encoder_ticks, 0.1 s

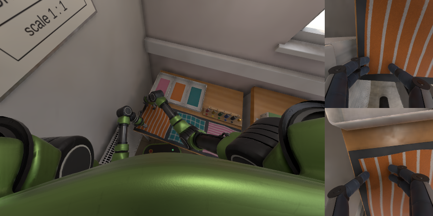R joints -31 11 79 26 -58 138, 494 79 17, 0 0 -100, -40 -92 0, 39, tips 0 -29 145, 12 28 146, -12 28 146. L joints 0 -16 108 38 -107 73, 327 159 17, 0 0 -100, -40 -92 0, 39, tips 0 29 145, 12 -28 146, -12 -27 146. Torso joints 698. Base. Head -3 66. Camera 90 -3 878, 41 -2 -91, -5 -100 0
1692,2172,2951,2340,1384,3613,39,0,-29,145,12,28,146,-12,28,146,2053,1864,3278,2478,836,2874,39,0,29,145,12,-28,146,-12,-27,146,698,0,0,2048,2013,2799

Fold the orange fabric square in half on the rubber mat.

1692,2172,2946,2342,1387,3610,24,0,-18,142,12,20,144,-12,20,144,2054,1865,3272,2477,839,2871,25,0,19,143,12,-21,145,-12,-20,145,697,0,0,2048,2012,2797
